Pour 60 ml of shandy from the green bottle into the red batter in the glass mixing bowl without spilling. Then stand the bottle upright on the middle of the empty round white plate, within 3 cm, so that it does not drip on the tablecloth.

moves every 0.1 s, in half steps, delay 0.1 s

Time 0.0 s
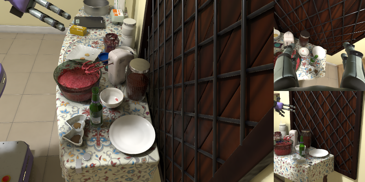C544 R449582404587550505529459413126t518426647i518574647m482574647r482426647e324536361

hold
R504506498502500500500t500506500i500494500m500494500r500506500
R510516495504502500500t500512500i500489500m500489500r500511500
R523534492506504503500t500511500i500489500m500489500r500511500
R535554487510504503500t500509499i500489499m500489499r500511499
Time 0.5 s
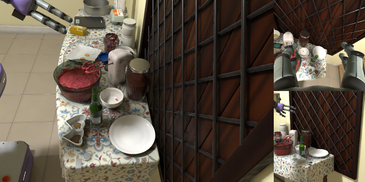C544 R451585403587550505528461412114t518435647i518565647m482565647r482435647e324535362

R540564483512504503500t500506500i500489500m500489500r500511500e541474558
R536566483510504503500t500505500i500496500m500496500r500504500e554486527
R534566483510502503500t500506500i500496500m500496500r500504500e565498490
R534568483510502503500t500498500i500494500m500494500r500506500e571506470
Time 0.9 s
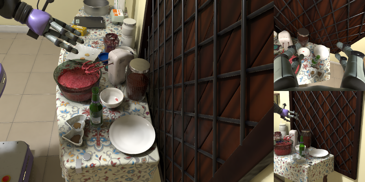C544 R460600399585552507526469409096t518443647i518555647m482555647r482445647e333530372

R532570483510504503500t500507502i500479500m500479500r500521500e574512462
R530576483512506503500t500501500i500499500m500499500r500501500e577524449
R528584480514506503500t500507500i500496500m500496500r500504500e583542425
R522592478514504505500t500499499i500510500m500510500r500490500e584560407
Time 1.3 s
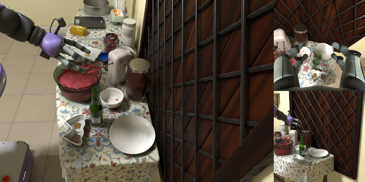C544 R467616396584553509524477406081t518448648i518545647m482545647r482455647e350534363

R514596479512504505500t500499499
R504598482512504505500
R493596483512504505500
R481592486512506503500i500501499m500501499r500499499
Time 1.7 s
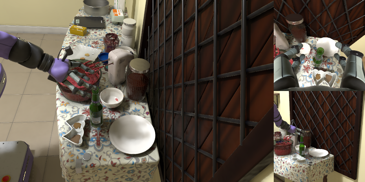C544 R469638391582555512522488403089t518447646i518552647m482552647r482448647e368549342

R471588489512506503500
R466576493512504503500
R468560497510504503500
R480544500506504503500
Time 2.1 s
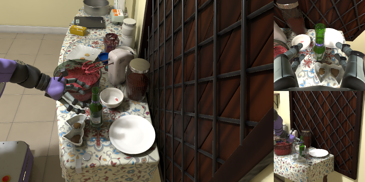C544 R463656389582556514518497402090t518447646i518553646m482553646r482447646e375570326

R494528501504502502500
R502514500
hold
hold
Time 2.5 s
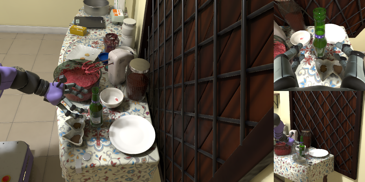C544 R462662389581557514517500401090t518447646i518553646m482553646r482447646e377578322

hold
hold
R502508500t500503500i500497500m500497500r500503500
R504518498t500506501i500492501m500492501r500508501
R514528499t500503500i500497500m500497500r500503500
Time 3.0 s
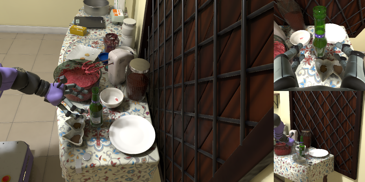C544 R462663389581557514517500401087t518448646i518552646m482552646r482448646e378578322

R524536500t500503500i500495500m500495500r500505500
R532536503i500495500m500495500r500505500
R536532505t500502500
R534526505t500503500i500496500m500496500r500504500
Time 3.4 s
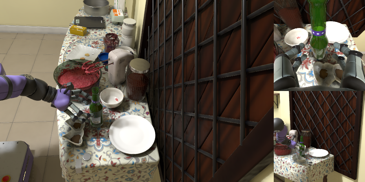C544 R468671390581557514517500401077t518452647i518545647m482545647r482455647e383587321

R528520504t500504500
R520512504
R512506501t500503500i500493500m500493500r500507500
Rt500508500i500487499m500487499r500513499
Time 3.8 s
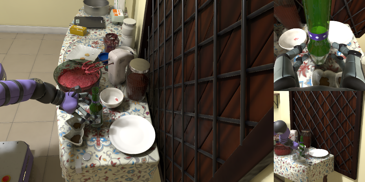C544 R473675391581557514517500401070t518456647i518543647m482543647r482457647e389592322

R500500500t500501500i500501500m500501500r500499500
Rt500501500i500499500m500499500r500501500
Rt500505500i500496500m500496500r500504500
Rt500505500i500495500m500495500r500505500
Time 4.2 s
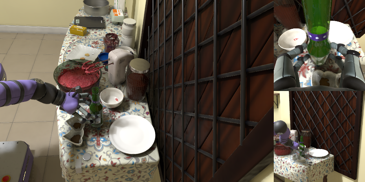C544 R474675391581557514517500401062t518459647i518538647m482538647r482462647e389592322

Rt500505500i500495500m500495500r500505500
Rt500505500i500495500m500495500r500500501
Rt500505500m500500501r500500501
Rt500505500i500501500m500501500r500500499
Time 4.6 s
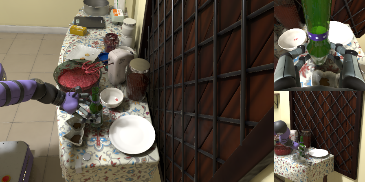C544 R474675391581557514517500401050t518466647i518532647m482533647r482466647e389592322

Rt500509498i500487497m500486497r500516496
Rt500519495i500472491m500470491r500530491
Rt500527491i500460484m500459484r500538486
Rt500526491m500461484
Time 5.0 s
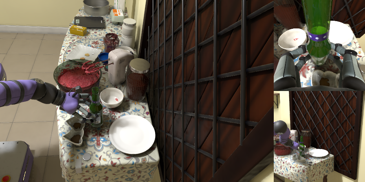C544 R474675391581557514517500401046t519468647i518530646m482531646r482469646e389592322

Ri500463485
hold
hold
R500496500
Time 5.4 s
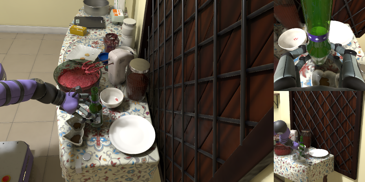C544 R474675391581557514517500401045t519469646i518530646m482531646r482469646e389592323

R502492502
R502482502
R504474504496498500500
R503468506488494501500
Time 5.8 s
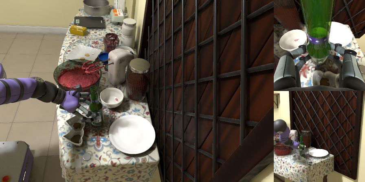C544 R474673391581557514517499401044t519469646i518530646m482531646r482469646e389590323

R503466510480490500500
R503464512472486502500
R503466514468484501500
R503466516468484501500
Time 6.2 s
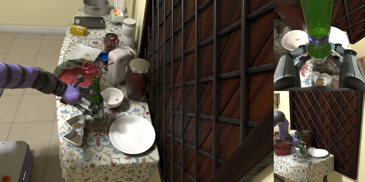C544 R475666393579560510526482405044t519469646i518530646m482531646r482469646e391577331

R501468516470486503500
R499468516468486503500
R496470518468486501500
R492472519468486501500e498442572
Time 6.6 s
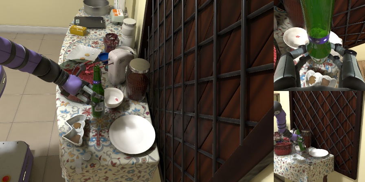C544 R475659397578563504537460416044t519469646i518530646m482531646r482469646e392561346

R488472521468484503500e494446574
R486474523468484503500e492454568
R482478521468486501500e491466553
R478480520470486501500e493478538
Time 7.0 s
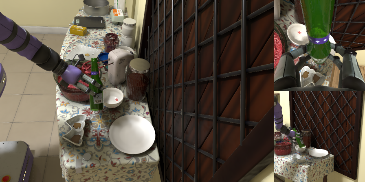C544 R472654401577564498547442434044t519469646i518530646m482531646r482469646e391550361

R476482520470486501500e494484528
R476486518468486503500e498488526
R477488516468484503500
R477490514468484501500e500488528
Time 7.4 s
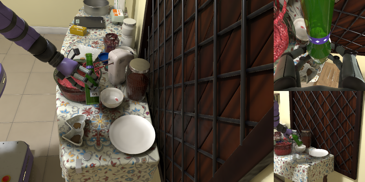C544 R467651406576564491554429456044t519469646i518530646m482531646r482469646e390546368

R477492512468486501500e504498518
R481494512468486503500e509502511
R481494510468484503500e509504511
R483494509470484501500e509502515
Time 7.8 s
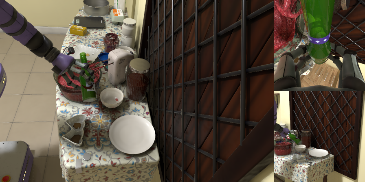C544 R463649408577562484559422481044t519469646i518530646m482530646r482469646e391545372

R485496507470486501500e513504513
R490498505472488502500e516510505
R492498503478490502500e511508507
R494496503486492501500e506504505
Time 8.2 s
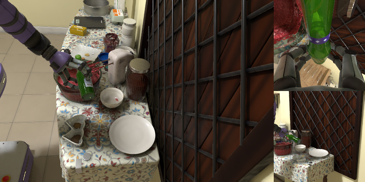C544 R460649409578559479561421505044t519469646i518530646m482530646r482469646e394546374

R496496502492496499500
R498498500496498500500
Re502504496
hold
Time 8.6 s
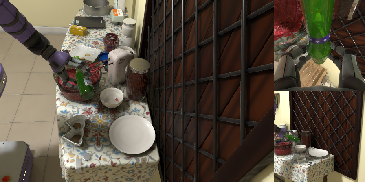C544 R459649409579557478561421512044t519469646i518530646m482530646r482469646e395547375

hold
hold
hold
hold
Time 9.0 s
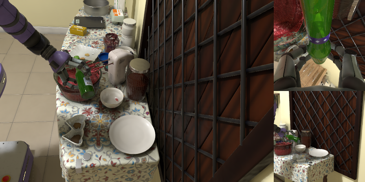C544 R459649409579557478561421512044t519469646i518530646m482530646r482469646e395547374

hold
hold
hold
hold
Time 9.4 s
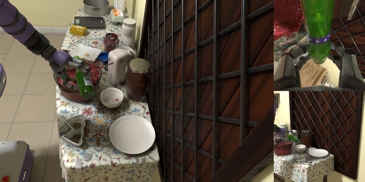C544 R459649409579557478561421512044t519469646i518530646m482530646r482469646e395547374

hold
R498498500494496501500
R498498500488492503500
R500498502484488505500
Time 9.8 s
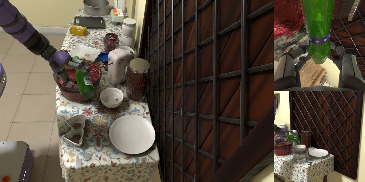C544 R459649409579557478561422516044t519469646i518530646m482530646r482469646e395547374

R500498502481486506500e500500498
R498496500484488505500e503506490
R498496498488490503500
R500498500492494501500
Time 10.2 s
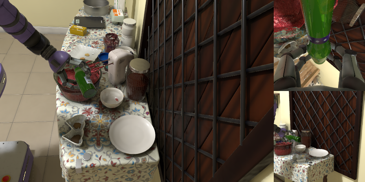C544 R459649409579557478562428531044t519469646i518530646m482530646r482469646e395547374

R498498500496498502500
hold
R500498500
R500498500498500500500
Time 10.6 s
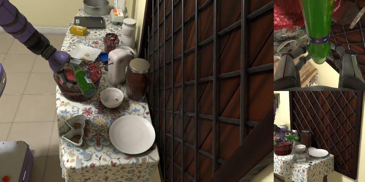C544 R459649410579558478562429534044t519469646i518530646m482530646r482469646e395547374

R500498498498498500500
R498498500498498500500
hold
hold
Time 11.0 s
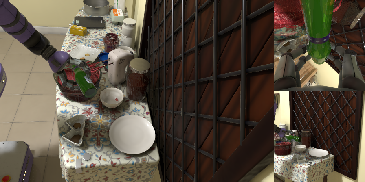C544 R459649409579557477561430536044t519469646i518530646m482530646r482469646e395547375

R500498502498498500500i501463485m501462484r501536487
Ri501463485m501462484r501536487
R498498500498498502500i501463485m501462484r501536487
Ri501463485m501462484r501536487
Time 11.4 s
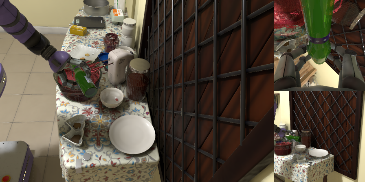C544 R459649410579557478561430537044t519469646i518530646m482530646r482469646e395547375

Ri501463485m501462484r501536487
Ri501463485m501462484r501536487
R500496500498498500500i501463485m501462484r501536487
Ri501463485m501462484r501536487
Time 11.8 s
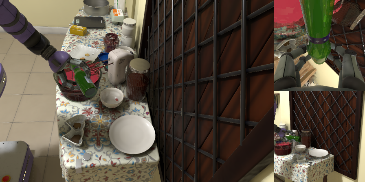C544 R459649409579558478561431538044t519469646i518530646m482530646r482469646e395547375

R500498500498500500500i501463485m501462484r501536487
R500498500498500500500i501463485m501462484r501536487
R498498502498498500500i501463485m501462484r501536487
R498498500i501463485m501462484r501536487
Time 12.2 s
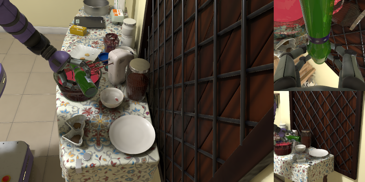C544 R459649409579557477561432540044t519469646i518530646m482530646r482469646e395547375

R500498500498498502500i501463485m501462484r501536487
R500498500i501463485m501462484r501536487
Ri501463485m501462484r501536487
R498498500i501463485m501462484r502536487
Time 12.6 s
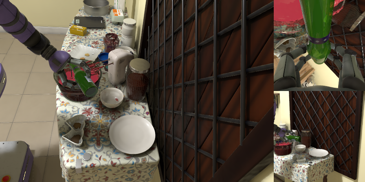C544 R459649410579558478561433542044t519469646i518530646m482530646r482469646e395546375

R498498500498498500500i502463485m501462484r502536487
Ri502463485m502462484r502536487
Ri502463485m502462484r502536487
R500498500506504499500i502463485m502462484r502536487
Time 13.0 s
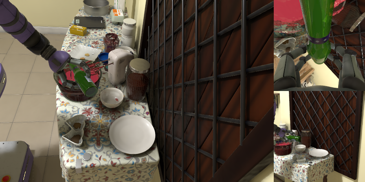C544 R459649410579557478561433543044t519469646i518530646m482530646r482469646e395546375

R500498500512510497500i502463485m502462484r502536487
R498498500514512495500i502463485m502462484r502536487
R498498500514510495500i502463485m502462484r502536487
R500498500510508497500i502463485m502462484r502536487
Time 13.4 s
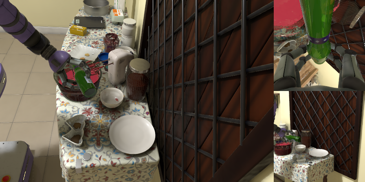C544 R459649410579557478562428532044t519469646i518530646m482530646r482469646e395547374

R500498500506504499500i502463485m502462484r502536487
Ri502463485m502462484r502536487
Ri502463485m502462484r502536487
Ri502463485m502462484r502536487
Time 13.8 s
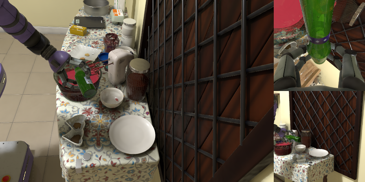C544 R459648409579558478562426527044t519469646i518530646m482530646r482469646e395548373

Ri502463485m502462484r502536487
Ri502463485m502462484r502536487
Ri502463485m502462484r502536487
Ri502463485m502462484r502536487
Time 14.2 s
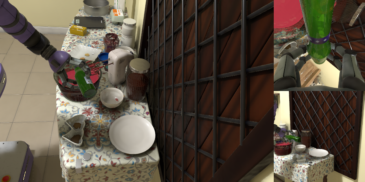C544 R459649410579558478562426528044t519469646i518530646m482530646r482469646e395548373

Ri502463485m502462484r502536487
Ri502463485m502462484r502536487
Ri502463485m502462484r502536487
Ri502463485m502462484r502536487
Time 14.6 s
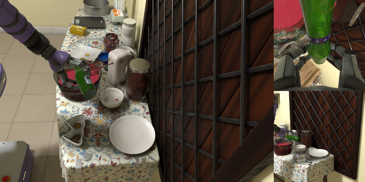C544 R459649410579558478562426528044t519469646i518530646m482530646r482469646e395548373

Ri502463485m502462484r502536487
Ri502463485m502462484r502536487
Ri502463485m502462484r502536487
Ri502463485m502462484r502536487
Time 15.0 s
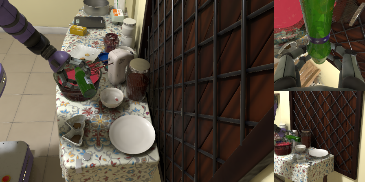C544 R459649410579558478562426528044t519469646i518530646m482530646r482469646e395548373

Ri502463485m502462484r502536487
Ri502463485m502462484r502536487
Ri502463485m502462484r502536487
Ri502463484m502462483r502536487
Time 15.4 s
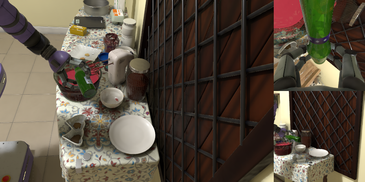C544 R459649410579558478562426528044t519469646i518530646m482530646r482469646e395548373

Ri502463484m502462483r502536487
Ri502463485m502462484r502536487
Ri502464485m502463484r502536487
Ri502464485m502463484r502537487
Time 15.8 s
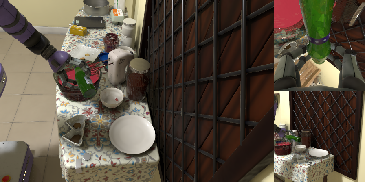C544 R459649410579558478562426528044t519469646i518529646m482530646r482469646e395548373

Ri502464485m502463484r502537487
Ri502464485m502463484r502537487
Ri502464485m502463484r502537487
Ri502464485m502463484r502537487
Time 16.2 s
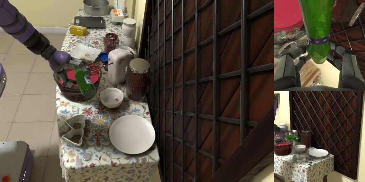C544 R459649410579558478562426528044t519469646i518529646m482530646r482469646e395548373

Ri502464485m502463484r502537487
Ri502464485m502463484r502537487
Ri502464485m502463484r502537487
Ri502464485m502463484r502537487
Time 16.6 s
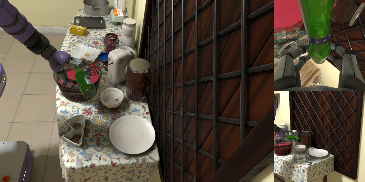C544 R459649410579558478562426528044t519469646i518529646m482530646r482469646e395548373

R500498498502502498500t499525491i502464485m502463484r502537486
R502498496508506499500i502464485m502463484r502537486
R505498494516510499500i502464485m502463484r502537486
R507498491526516498500i502464485m502463484r502537486
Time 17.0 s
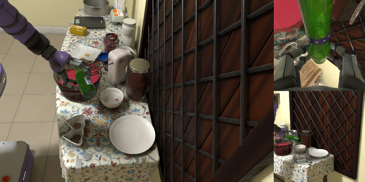C544 R460649409578558478562425522044t518469646i518529646m482530646r482469646e395548373

R512498483530518497500i502464485m502463484r502537486
R518498479533518495500i502464485m502463484r502537486
R522498478533520495500i502464485m502463484r502537486
R526498474532520497500i502464485m502463483r502537486
